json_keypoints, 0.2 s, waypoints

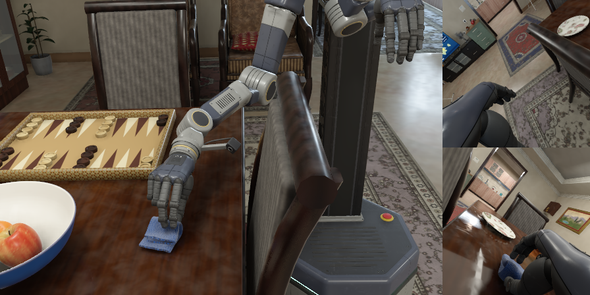R 618 -491 781, 57 -12 -82, 80 -17 58, 30, tips 15 25 124, 24 69 125, 6 70 126, -10 40 66, -21 39 59. L 424 -61 1057, 0 0 -100, -100 0 0, 96, tips 15 12 123, 21 -106 124, 4 -106 125, -13 -107 122, -28 -104 102. Camera 1323 -343 1316, -88 -6 -47, -4 100 -5
{"right": {"points": [549.8, -476.5, 878.7, 597.8, -486.9, 766.3, 637.7, -495.3, 795.3], "thumb": [14.9, 24.5, 124.4], "index": [23.5, 69.3, 125.3], "middle": [5.9, 69.8, 125.6], "ring": [-9.7, 40.4, 65.7], "little": [-21.4, 38.9, 59.4]}, "left": {"points": [424.5, -61.1, 1176.8, 366.3, -60.9, 1056.9, 482.3, -60.8, 1056.6], "thumb": [15.1, 12.0, 123.1], "index": [21.1, -105.7, 124.2], "middle": [4.0, -106.2, 125.3], "ring": [-12.5, -106.9, 121.6], "little": [-28.1, -104.4, 102.2]}}

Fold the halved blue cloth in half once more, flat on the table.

{"right": {"points": [546.8, -475.6, 879.0, 594.7, -485.9, 766.6, 634.6, -494.3, 795.6], "thumb": [15.1, 24.7, 124.4], "middle": [5.9, 70.2, 125.6], "ring": [-9.7, 40.4, 65.8], "little": [-20.9, 39.7, 58.9]}, "left": {"points": [424.3, -61.0, 1176.7, 366.2, -60.8, 1056.8, 482.2, -60.8, 1056.7]}}
